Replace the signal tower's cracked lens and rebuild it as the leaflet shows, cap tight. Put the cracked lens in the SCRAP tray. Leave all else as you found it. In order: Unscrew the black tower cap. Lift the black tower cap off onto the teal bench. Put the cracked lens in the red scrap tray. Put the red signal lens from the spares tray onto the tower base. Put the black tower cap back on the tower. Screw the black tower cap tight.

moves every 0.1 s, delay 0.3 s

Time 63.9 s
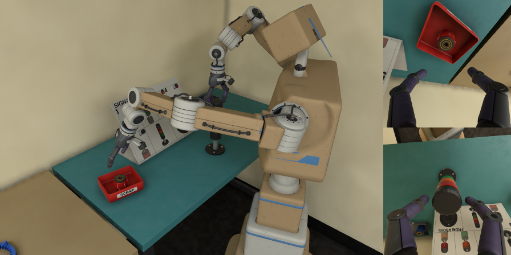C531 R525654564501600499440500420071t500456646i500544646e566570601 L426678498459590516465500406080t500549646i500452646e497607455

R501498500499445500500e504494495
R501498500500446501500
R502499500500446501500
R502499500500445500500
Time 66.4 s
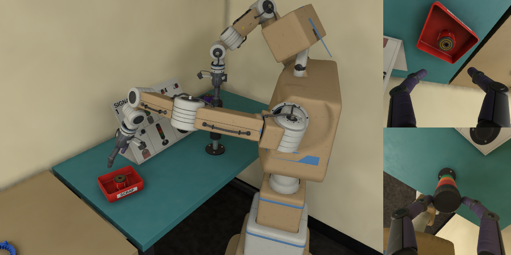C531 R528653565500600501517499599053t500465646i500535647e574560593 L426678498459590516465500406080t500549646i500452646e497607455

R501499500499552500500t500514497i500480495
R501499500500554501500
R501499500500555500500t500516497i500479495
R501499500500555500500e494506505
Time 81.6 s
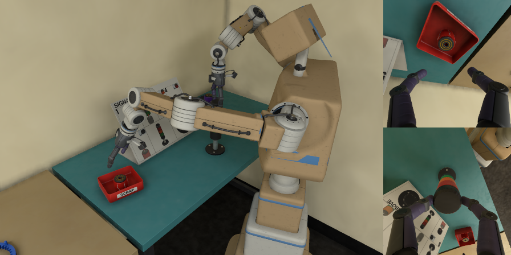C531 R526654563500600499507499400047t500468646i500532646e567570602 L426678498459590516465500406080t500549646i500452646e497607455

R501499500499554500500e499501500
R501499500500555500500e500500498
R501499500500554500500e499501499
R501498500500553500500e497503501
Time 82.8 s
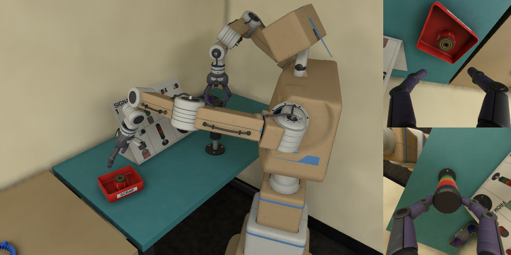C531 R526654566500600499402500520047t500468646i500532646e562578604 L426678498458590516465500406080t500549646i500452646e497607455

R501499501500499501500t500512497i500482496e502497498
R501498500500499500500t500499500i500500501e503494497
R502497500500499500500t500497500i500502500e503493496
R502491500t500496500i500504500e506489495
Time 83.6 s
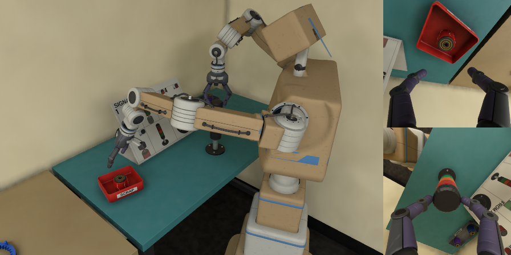C531 R526650566499600499402499518058t500462646i500537647e565572603 L426678498459590516465500406080t500549646i500452646e497607455

R521479514500481500500e525484507
R525485518500475500500e524489514
R526488519500473500500
R526488518500473500500
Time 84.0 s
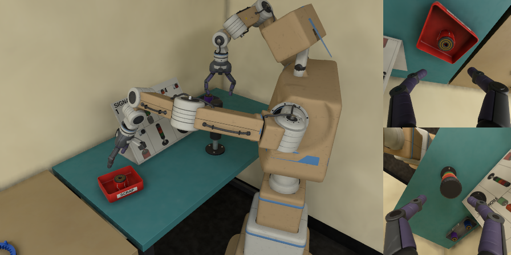C531 R530640569499600499400499504081t500451646i500549647e576563603 L426678498459590516465501406080t500549646i500452646e497607455

R525489516500474499500
R520491511501480499500
R515493507501486499500
R508496503500493499500
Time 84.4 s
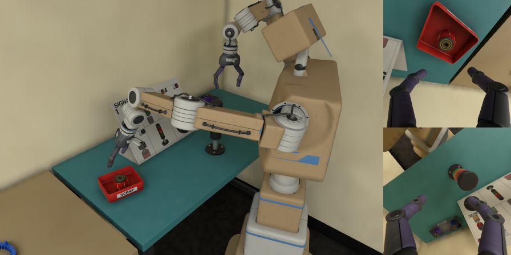C531 R540635576499600498406498466081t500451646i500549647e587560610 L426678498459590516465500406080t500549646i500452646e497607455

hold
hold
hold
hold
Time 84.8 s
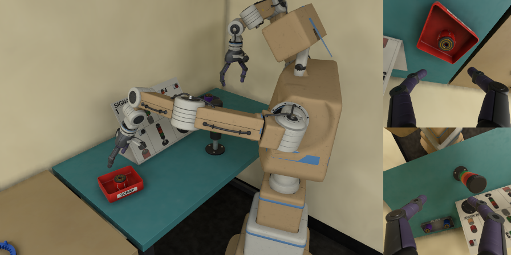C531 R544633578500600498411499454081t500451646i500549647e591559612 L426678498458590516465500406080t500549646i500452646e497607455

hold
hold
hold
hold
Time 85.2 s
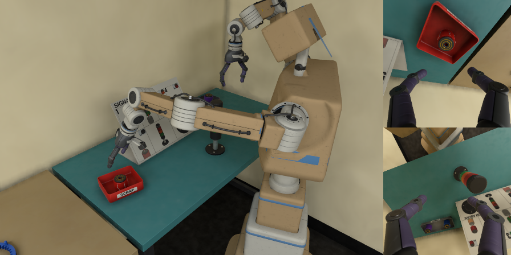C531 R544633578500600498411499454081t500451646i500549647e591559612 L426678498458590516465500406080t500549646i500452646e497607455

hold
hold
hold
hold
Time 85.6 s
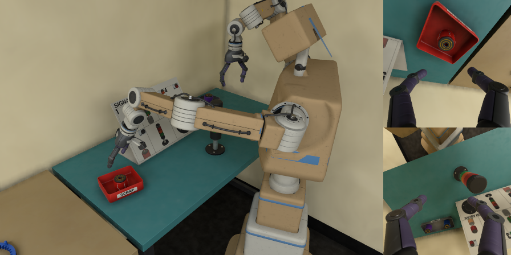C531 R544633578500600498411499454081t500451646i500549647e591559612 L426678498458590516465500406080t500549646i500452646e497607455

done
